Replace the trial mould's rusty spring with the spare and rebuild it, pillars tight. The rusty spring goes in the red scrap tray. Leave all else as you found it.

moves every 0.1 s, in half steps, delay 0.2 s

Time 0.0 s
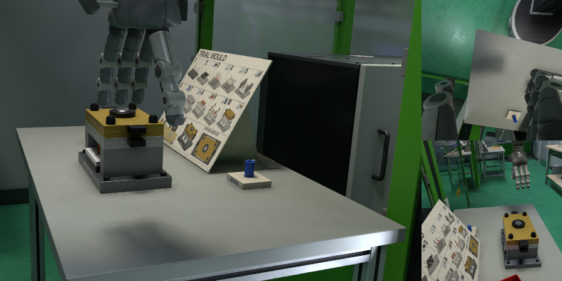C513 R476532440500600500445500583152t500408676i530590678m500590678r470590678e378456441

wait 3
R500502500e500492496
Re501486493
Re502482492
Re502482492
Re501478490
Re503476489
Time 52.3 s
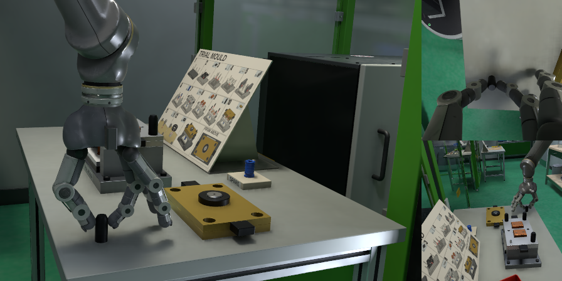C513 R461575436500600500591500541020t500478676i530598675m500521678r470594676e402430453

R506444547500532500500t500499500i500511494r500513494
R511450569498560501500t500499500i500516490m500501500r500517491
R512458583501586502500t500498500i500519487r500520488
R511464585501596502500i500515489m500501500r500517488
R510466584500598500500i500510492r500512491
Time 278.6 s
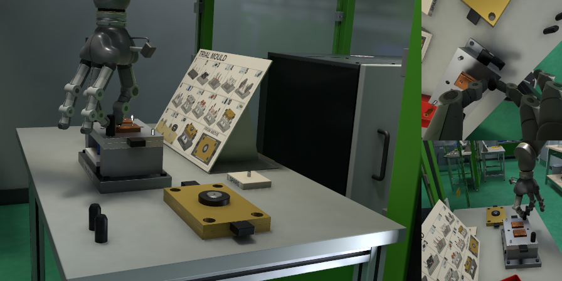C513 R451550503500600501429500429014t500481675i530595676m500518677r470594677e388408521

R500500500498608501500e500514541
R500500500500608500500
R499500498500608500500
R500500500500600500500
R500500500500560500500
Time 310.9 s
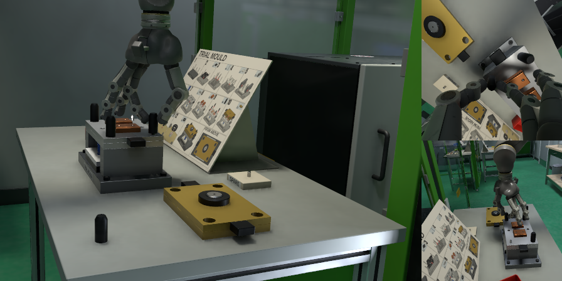C513 R472550512500600500401500510018t500478675i530595676m500520677r470594676e403419476

Rt500502500
Ri500492504
Rt500499501i500507496m500500501r500517491
Rt500498501i500522485m500497501r500530481
Rm500496501
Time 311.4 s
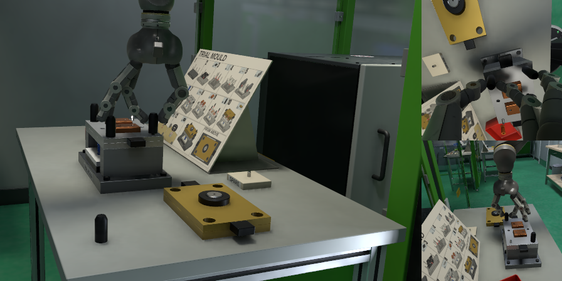C513 R471550512500600500401500488019t500477675i530603672m500519678r470598675e403419475

R500500500500502500500t500501500i500515489m500498499
Rt500509497i500501499m500487494r500501499
R501500502500512500500t500516494i500492506m500477489r500492506
R501500502500528500500t500518493i500492506m500473487
R500498500500556500500i500492506r500492506
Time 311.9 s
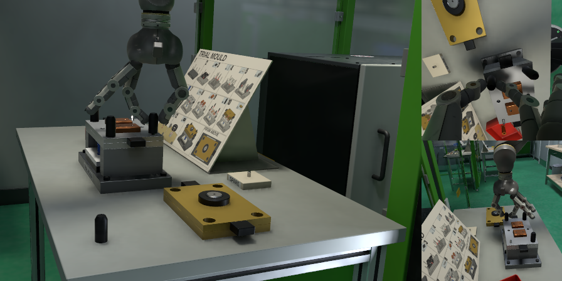C513 R472550512500600500400500492015t500479675i530620661m500517677r470620660e404419475

R500498500500586500500t500517493i500492505m500472487r500492505
R500498500500602500500i500492505r500492505
R500498500500604500500i500492505r500492505
R500498500499604498500i500492505m500473487r500492505
R500498500499606498500i500492504r500492504
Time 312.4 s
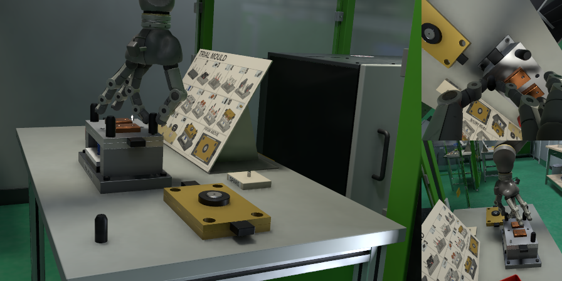C513 R472550512500600500418499558014t500480675i530609668m500517677r470609668e403417482

R500498500500606500500i500492504r500492504
R500498500500608500500i500493504r500493504
R500498500500610500500
R500498500500610500500i500496502r500496502
R500498500500610500500
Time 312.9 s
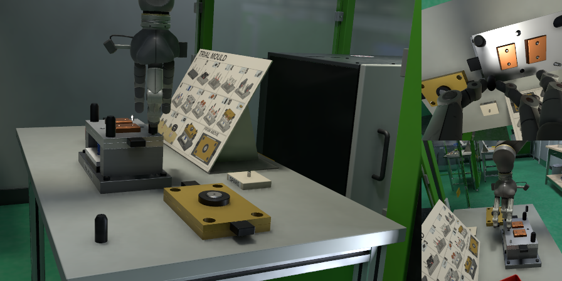C513 R472550512500600500519500598014t500480675i530597675m500517677r470597675e401414492

R500498500500610500500
R500500500500610500500
R500500500500610500500
R500498500500610500500
R500498500500610500500
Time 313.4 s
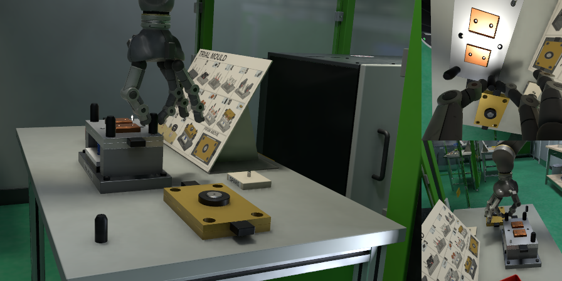C513 R472550512500600500591500540014t500480675i530595676m500517677r470594676e400413502

R501500502500610500500
R501500502500610500500
R501498502498610501500e497504531
R501500502498610501500
R501500502500610500500
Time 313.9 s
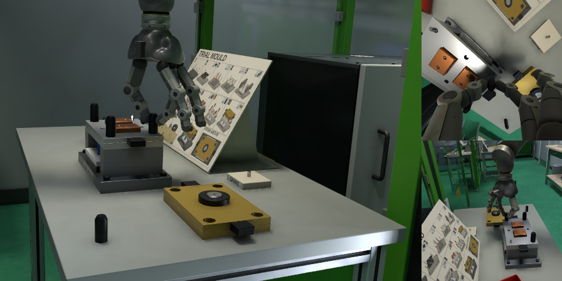C513 R472550512500600500579500439014t500480675i530595676m500517677r470594676e400414512

R503498501500610500500
R503500501500610500500
R503500501499610498500
R503498501499588498500
R503498501500542500500
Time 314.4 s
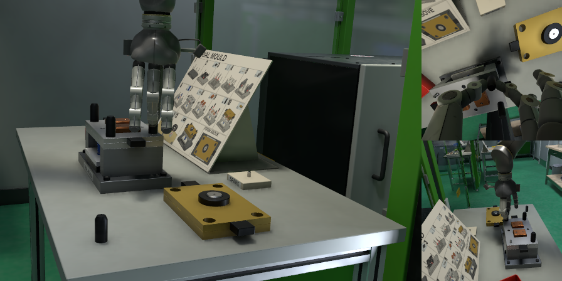C513 R472550512499600500484500401014t500480675i530595676m500517677r470594676e399416523

R503498501500510500500
hold
hold
Rt500509497m500484494
R503498501500494500500t500501500m500498500
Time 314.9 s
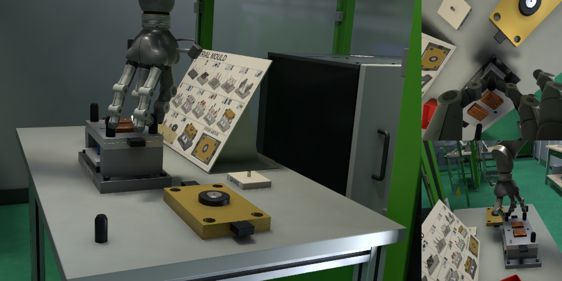C513 R472550512500600500455500411014t500480675i530595676m500517677r470594676e398417525

R503500501500482500500t500499500m500501500
R503500501500464500500t500497500m500502500
R502500499500430500500m500501499
R502500499500402500500
R500500500501392502500t500500499
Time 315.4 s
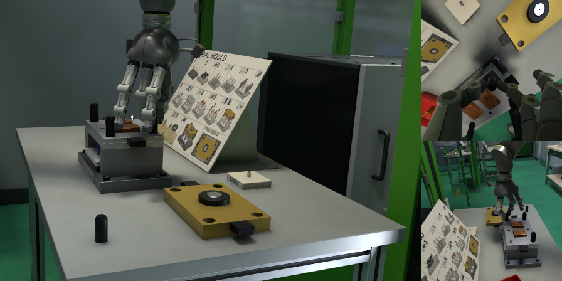C513 R472550512500600499494499400020t500477675i530595676m500520678r470594676e399416522

R498500501501388502500t500501500i500506498m500501500r500506498
R499500498502388499500t500500501i500513493r500513493
R499500498502390499500t500499501i500519489r500518489
R500500500500390500500m500501500r500515491
R500500500500390500500i500509494
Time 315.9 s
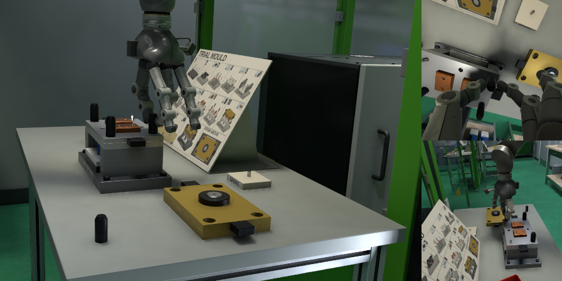C513 R472550512500600500579500439021t500476676i530606670m500521678r470606670e399414511

R500500500500390500500
R499500498500390500500
R500500500500390500500
R500500500498390501500
R500500500498390501500
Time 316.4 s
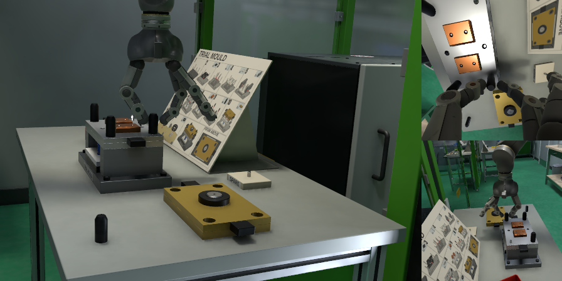C513 R472550512501600500592499540022t500476676i530615664m500521678r470616665e400413501

R500500500501390502500e508504457
R500500500501390502500
R501500497500390500500
R500500500500390500500i500504497r500504497
R498500501500392500500i500506495r500506495
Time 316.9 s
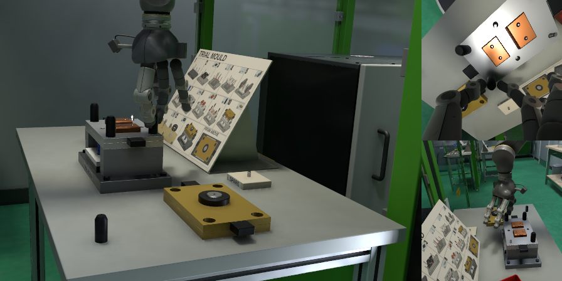C513 R472550512500600500508500600022t500476676i530615664m500522678r470615665e402415491

R500500500500392500500i500507495r500507494
R500500500500394500500t500499500i500506496r500505495
R500500500500396500500r500504497
R500500500500396500500i500501499
R500500500500396500500m500501501
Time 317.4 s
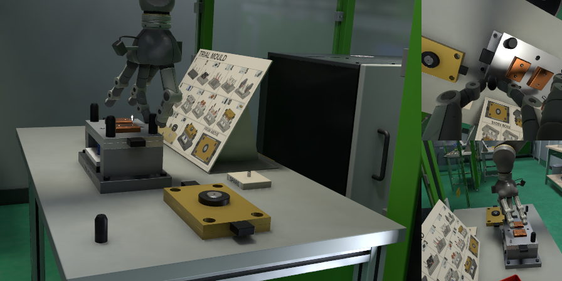C513 R472550512500600500413500549023t500476676i530623659m500522678r470624657e403417482

R500500500500396500500
R500500500500428500500
R500500500501472502500
hold
R500500500500500500500
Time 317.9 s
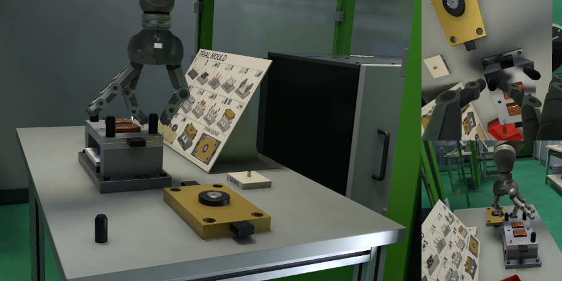C513 R472550512499600500401500487024t500475676i530623659m500523679r470624657e404420475

hold
Rt500502500m500497500
R500500500500502500500t500505500m500494500
Rt500505500m500494500
R500500500500502500500t500505500m500499499
Rt500505500
R503500501500512500500t500505498i500501499m500489496r500499501
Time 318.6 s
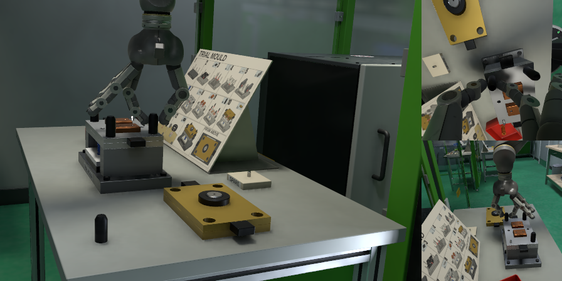C513 R472550512500600500401500488017t500479676i530623659m500520679r470624657e404419475

R500500500500528500500t500511495i500498502m500477491r500496504
R500500500500556500500t500517492i500494505m500468486r500492506
R500498500500586500500i500491507m500469486r500492507
R501498502500602500500t500517492i500491507r500492506e494490526
R501498502499606498500i500494504r500492506
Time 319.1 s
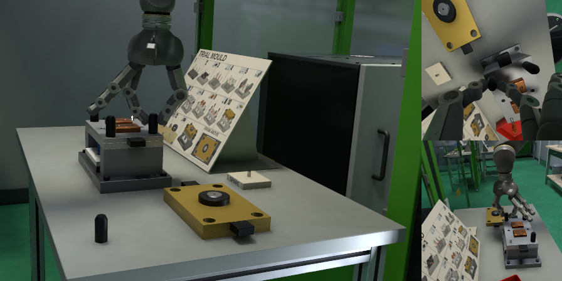C513 R472550512499600500402499521014t500481675i530618663m500518678r470619662e403418479

R501498502499606498500i500497502r500492506
R501498502500604500500
R503498501500606500500i500496502
R503498501500608500500
R503498501500610500500
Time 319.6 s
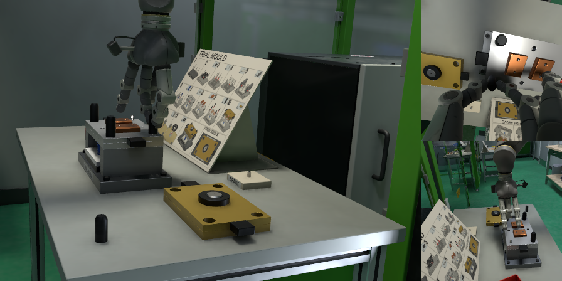C513 R472551512500600500466500594013t500481675i530609670m500518678r470608670e402415488

R503498501500610500500t500518492i500495503m500471487r500499500
R503498501498610501500i500494503
R503498501498610501500
R503498501499610498500m500472487r500495502
R502498499499610498500i500497501r500494504
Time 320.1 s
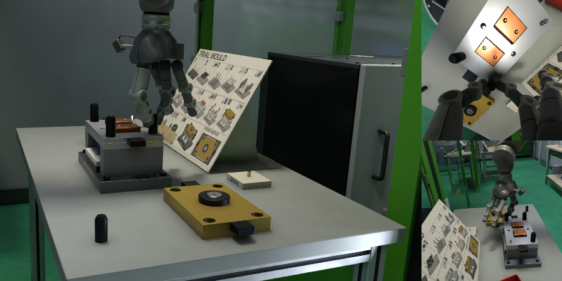C513 R472551512500600500566500575013t500480675i530601674m500517678r470607671e401414498

R502498499500610500500i500496501r500493504
R503498501500612500500
R503498501500612500500i500498501r500498501e499500530
R501498502500610500500r500499500
R503498501500610500500
